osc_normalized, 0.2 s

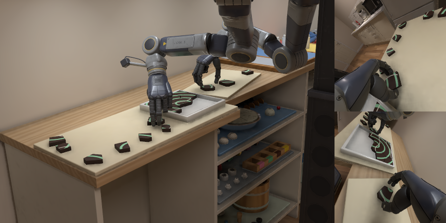R 484 -217 45, 1 2 -100, 42 91 2, 55, tips 15 12 124, 24 82 126, 7 82 126, -10 40 66, -21 39 60. L 399 175 28, -1 1 -100, 73 -68 -2, 51, tips 15 -14 124, 24 -80 126, 6 -80 125, -10 -40 66, -21 -39 60. Base. Camera -543 1140 532, 64 -69 -34, -74 -67 -4

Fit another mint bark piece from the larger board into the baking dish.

[0.000, 0.000, 0.000, 0.000, 0.000, 0.000, -0.15, 0.000, 0.000, 0.000, 0.000, 0.000, 0.000, 0.000, 0.000, 0.000, 0.000, 0.000, 0.000, 0.000, 0.000, 0.000, 0.000, 0.000, 0.000, 0.000, 0.000, 0.000, 0.14, 0.000, -0.015, 0.000, 0.000, 0.024, -0.003, 0.000, 0.021, 0.000, 0.000, 0.000, 0.000, 0.000, 0.000, 0.000, 0.000, 0.000, 0.000]
